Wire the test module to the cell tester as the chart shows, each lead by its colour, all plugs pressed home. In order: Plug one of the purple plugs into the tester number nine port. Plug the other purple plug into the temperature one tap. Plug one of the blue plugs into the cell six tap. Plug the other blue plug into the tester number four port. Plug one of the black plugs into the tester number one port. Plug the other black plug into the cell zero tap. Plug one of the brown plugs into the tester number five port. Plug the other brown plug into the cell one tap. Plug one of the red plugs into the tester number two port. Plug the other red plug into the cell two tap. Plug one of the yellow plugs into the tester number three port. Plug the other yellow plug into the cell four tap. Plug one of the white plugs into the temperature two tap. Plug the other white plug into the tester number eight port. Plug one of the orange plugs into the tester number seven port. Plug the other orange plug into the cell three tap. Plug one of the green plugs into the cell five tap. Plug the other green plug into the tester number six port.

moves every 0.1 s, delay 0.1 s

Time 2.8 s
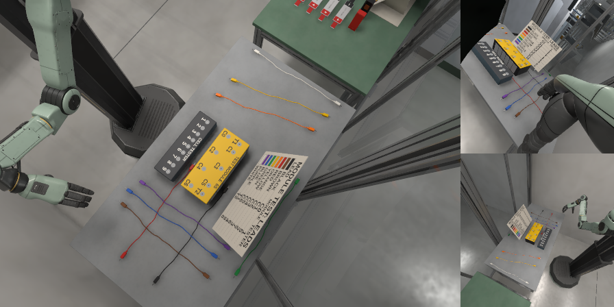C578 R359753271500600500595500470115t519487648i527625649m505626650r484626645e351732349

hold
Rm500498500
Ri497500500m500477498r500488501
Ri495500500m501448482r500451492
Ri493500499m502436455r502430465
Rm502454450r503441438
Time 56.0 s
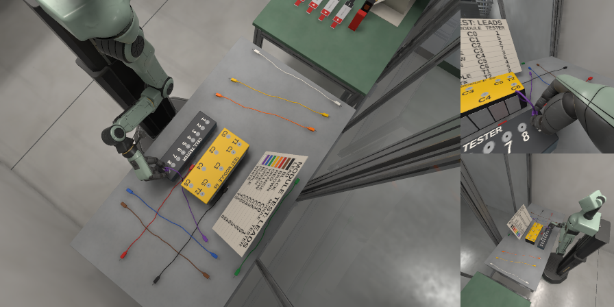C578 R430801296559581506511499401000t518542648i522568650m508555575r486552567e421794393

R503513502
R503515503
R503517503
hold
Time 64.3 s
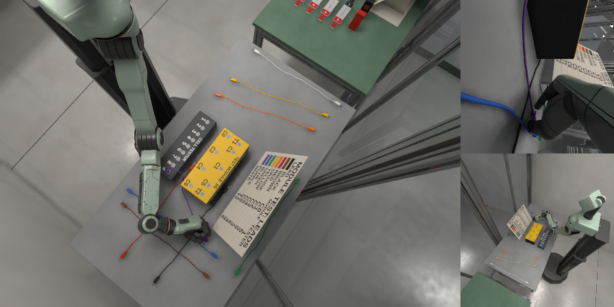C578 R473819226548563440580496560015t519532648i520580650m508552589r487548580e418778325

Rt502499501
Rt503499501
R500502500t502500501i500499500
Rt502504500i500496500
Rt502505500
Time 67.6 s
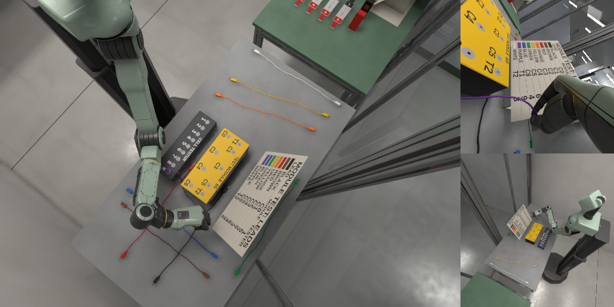C578 R476786242539584463590472533000t518544648i521570650m508554576r487552567e420779326

R511478533516507499500
R511481534517507499500
R512484534517507500500
R513487535517507500500
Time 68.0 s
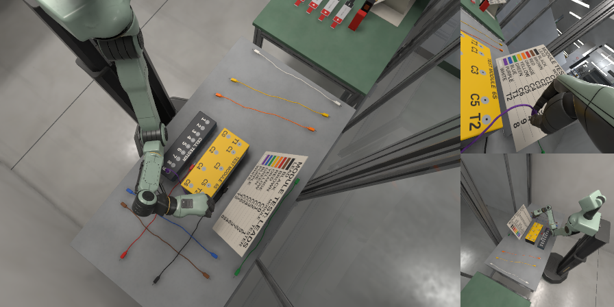C578 R481776259536592483593466512000t518544648i522570651m508554576r487552567e422781331

R513489535517507500500
R514492536517507500500
R514493536517508501500
R515495536516508501500
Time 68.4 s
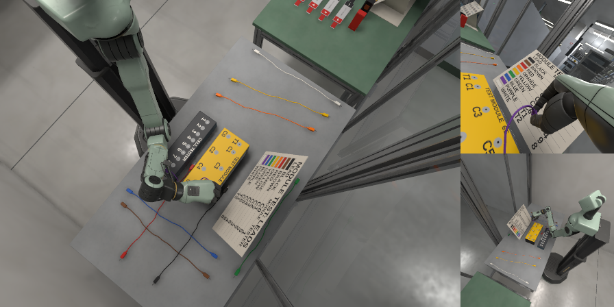C578 R487772276534594502594466492000t518544648i522570651m508554576r487552567e425784336

R515497536516508501500t508534484r500499501
R515500536516508501500
R516501535516508501500
R517503535516508502500
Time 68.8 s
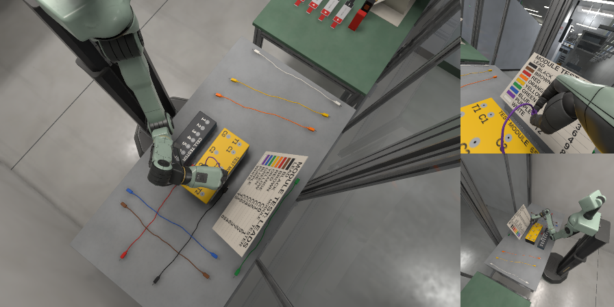C578 R493772291533593518592472474000t519545648i522570651m508554576r487552568e426787343

R517504535516508502500
R518506534516508502500
R518509534516509502500
R518511533515509503500
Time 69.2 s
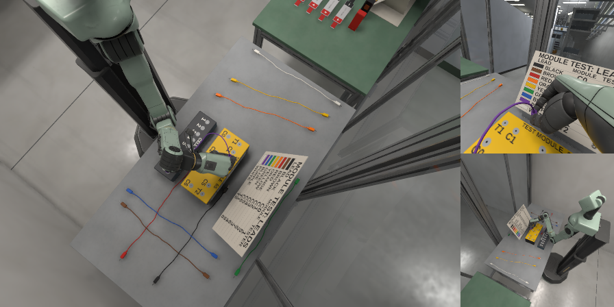C578 R501774307533587536589484457000t519545648i522570651m508554576r487551568e428790351

R518513531514509503500
R517517527512508502500
R514519523510506502500
R509517514505504501500
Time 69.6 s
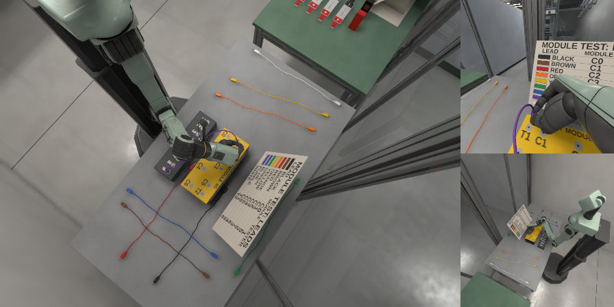C578 R508780321535580549583498444000t519545648i522570651m508554576r487551568e427792362

R504515505
R501509501t508532486i506467484
Rt506525491i504473489m500500499r500501499
Rt506517494i503480493m500501498r500501498
